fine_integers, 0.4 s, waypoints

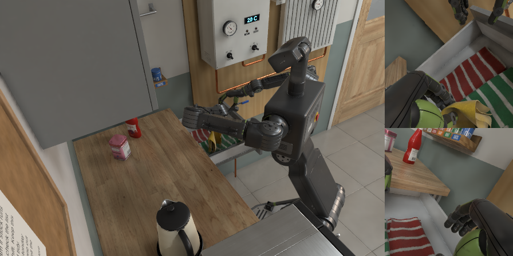R 486 -230 937, 32 37 -88, 86 28 43, 43, tips 15 18 124, 21 76 125, 4 77 125, -12 77 122, -27 78 110. L 457 -46 905, 2 0 -100, -85 53 -1, 1, tips 16 -41 123, 21 -56 125, 4 -56 125, -13 -52 122, -27 -53 109. Base. Camera -269 1084 2002, 48 -61 -62, -83 -56 -9
48578,-23017,93745,16796,24710,7644,4348,1495,1794,12425,2109,7632,12534,370,7651,12526,-1250,7668,12152,-2744,7837,10951,45669,-4558,90536,-15186,27342,-112,63,1565,-4057,12315,2143,-5619,12505,399,-5620,12513,-1253,-5176,12179,-2730,-5293,10932,0,0,0

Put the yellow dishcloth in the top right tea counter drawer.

48563,-22989,93757,16792,24710,7634,4322,1506,1773,12426,2107,7637,12532,372,7657,12522,-1248,7675,12150,-2750,7852,10950,51389,-7843,86229,-15530,28068,2487,0,1633,-4862,12024,2093,-5039,12303,420,-5412,12419,-1254,-5169,12180,-2724,-5290,10933,7,9,-5
